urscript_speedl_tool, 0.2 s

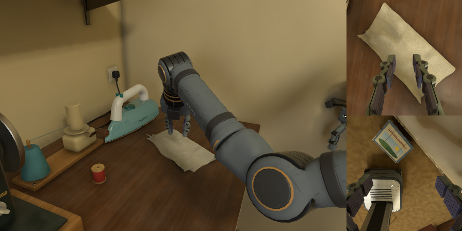R 592 427 723, 0 100 0, 93 0 37, 106. L 18 326 647, 5 89 45, 98 4 -20, 32. Camera 406, 0 40 92, 100 -1 0

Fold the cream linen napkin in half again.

speedl(in_tool([0.000, 0.000, 0.000, 0.00, 0.00, 0.00]), a=5) # right
rq_move(0) # right
speedl(in_tool([-0.087, 0.120, -0.020, -0.43, -0.10, 0.86]), a=5) # left
rq_move(179) # left
